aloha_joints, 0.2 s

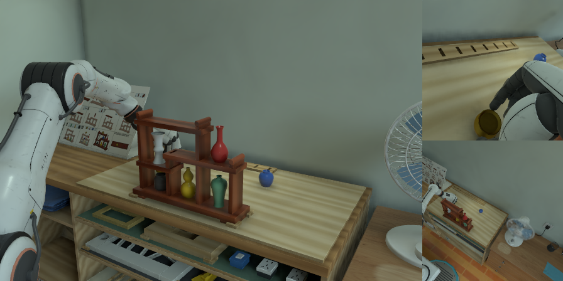R joints -30 46 60 -62 80 79, 784 273 48, 14 10 -99, 57 -82 0, 34, tips 21 28 176, 21 105 178, 9 62 105, -14 57 93, -30 55 84. Torso joints 395. Base. Camera -153 -505 475, 82 51 -28, 53 -85 0
[-0.525, 0.797, 1.042, -1.082, 1.389, 1.386, 0.25, 0.021, 0.028, 0.176, 0.021, 0.105, 0.178, 0.009, 0.062, 0.105, -0.014, 0.057, 0.093, -0.030, 0.055, 0.084, 0.395, 0.000, 0.000, 0.000]

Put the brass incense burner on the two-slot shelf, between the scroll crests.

[-0.525, 0.797, 1.043, -1.082, 1.388, 1.387, 0.20, 0.021, 0.031, 0.176, 0.021, 0.099, 0.178, 0.009, 0.061, 0.106, -0.014, 0.057, 0.094, -0.030, 0.055, 0.084, 0.395, 0.000, 0.000, 0.000]
